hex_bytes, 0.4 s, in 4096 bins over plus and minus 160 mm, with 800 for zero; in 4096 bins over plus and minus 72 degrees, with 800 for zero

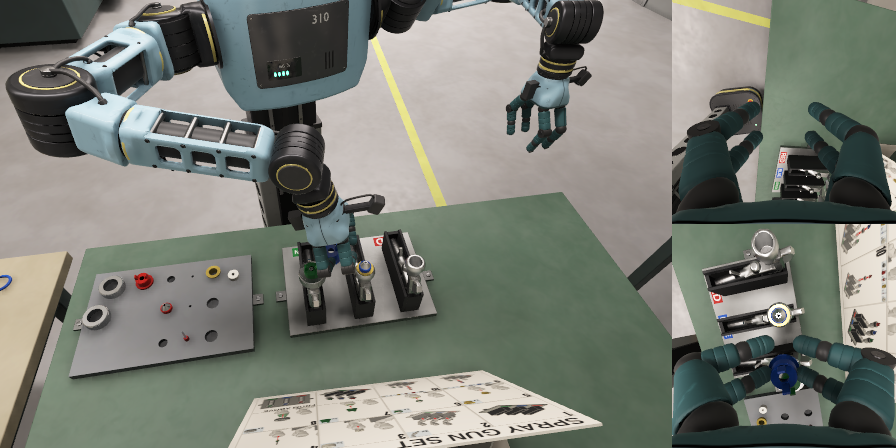R 18 535 381, 29 96 0, -2 1 -100, 15, tips 19 -16 109, 19 16 109, -19 19 111, -19 -19 111. L 407 500 665, 2 100 -9, 31 -9 -95, 49, tips 19 33 131, 19 -33 131, -19 -33 131, -19 33 131. Base. Camera 715, 1 77 64, 100 -1 0

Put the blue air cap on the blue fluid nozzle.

9C97C698D800800800DC18008008008008008008007F37F380081A7E48097FF8038008008008EC800800800800800800800800800800800800800800800
